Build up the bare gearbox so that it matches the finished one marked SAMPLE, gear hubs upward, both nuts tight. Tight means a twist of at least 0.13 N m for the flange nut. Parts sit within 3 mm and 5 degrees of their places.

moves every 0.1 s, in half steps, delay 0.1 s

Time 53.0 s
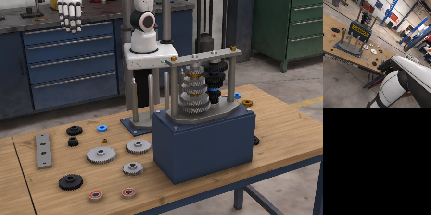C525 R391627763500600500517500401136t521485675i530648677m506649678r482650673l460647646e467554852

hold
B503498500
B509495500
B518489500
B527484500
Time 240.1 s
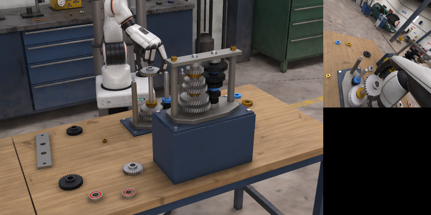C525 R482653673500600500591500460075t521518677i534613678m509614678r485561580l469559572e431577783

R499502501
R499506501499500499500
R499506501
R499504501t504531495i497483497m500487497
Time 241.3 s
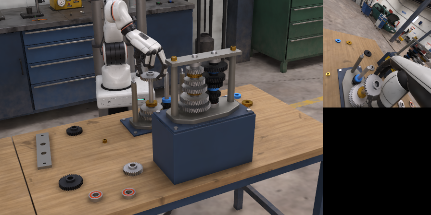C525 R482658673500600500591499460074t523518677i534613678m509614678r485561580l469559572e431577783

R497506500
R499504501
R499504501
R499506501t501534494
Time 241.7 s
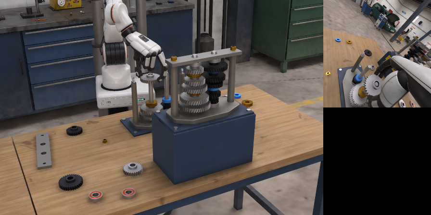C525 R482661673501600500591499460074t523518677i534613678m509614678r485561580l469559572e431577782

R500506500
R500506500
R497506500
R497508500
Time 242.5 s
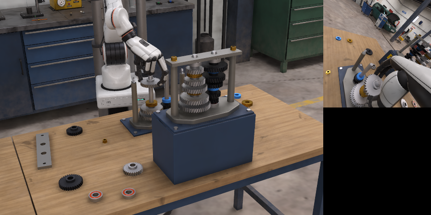C525 R482666673500600500591499460074t522518677i534613678m509614678r485561580l469559572e432577781

R499506501
R499506501
R497508500
R497508500
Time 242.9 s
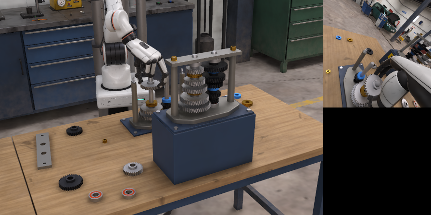C525 R482668673500600500591500460074t522518677i534613678m509614678r485561580l469559572e432576781

R497506500
R499506501
R499508501
R497508500
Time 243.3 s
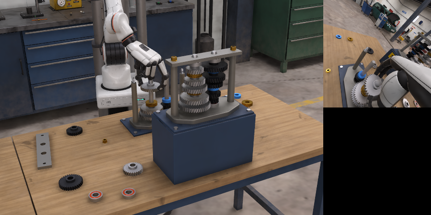C525 R482671673500600500591500460074t522518677i534613678m509614678r485561580l469559572e432576780

R497506500
R497506500
R497508500
R497508500
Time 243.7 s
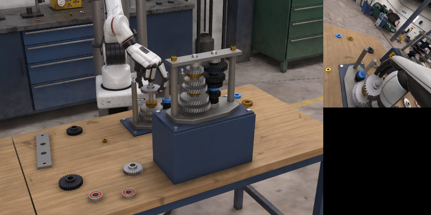C525 R482673673501600500591500459074t522518677i534613678m509614678r485561580l469559572e432576779

R497508500
R497508500
R497506500t500534494
R497506500
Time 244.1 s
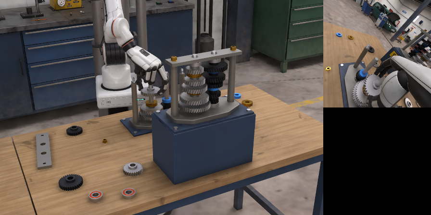C525 R482676673500600500591500460074t522518677i534613678m509614678r485561580l469559572e432576778

R497508500
R499508499
R499506499
R497506500
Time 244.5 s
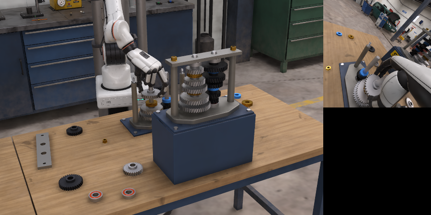C525 R482678673500600500591500460074t521518677i534613678m509615678r485561580l469559572e432576777

R497506500
R499508499
R497508500
R497506500
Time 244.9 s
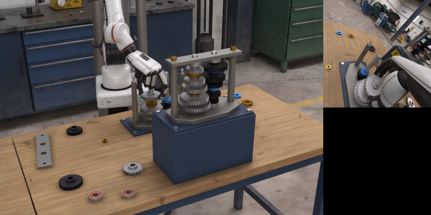C525 R482681673501600500591500460074t521518677i534613678m509615678r485561580l469559572e433576776

R497506500
R499508499
R499508499
R499506499
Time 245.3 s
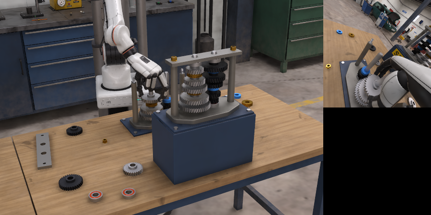C525 R482683673501600500591500459074t521518677i534613678m509615678r485561580l469559572e433576775

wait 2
R499496499t502534495
hold
R499498499t502529496i498484498m500487497
Rt500512499i499493499m500495499
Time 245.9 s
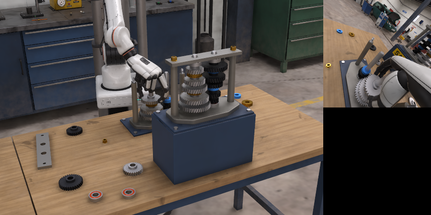C525 R482685673500600500591500460075t521518677i534613678m509614678r485561580l469559572e433576774

Rt499500500i500501500m500501500
Rt499499500i500501500
Rt500499500i500502500m500502500
Rt500498500i500503500m500503500
